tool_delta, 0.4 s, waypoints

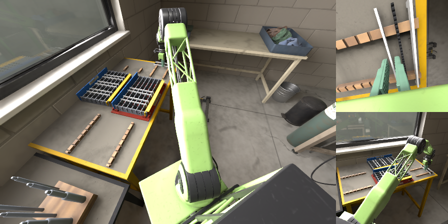R -46 615 1110, 0 100 0, 27 0 96, 15. Base. Camera 627, 0 76 65, 100 0 0

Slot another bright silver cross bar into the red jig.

R503500507500500500500 B500500500
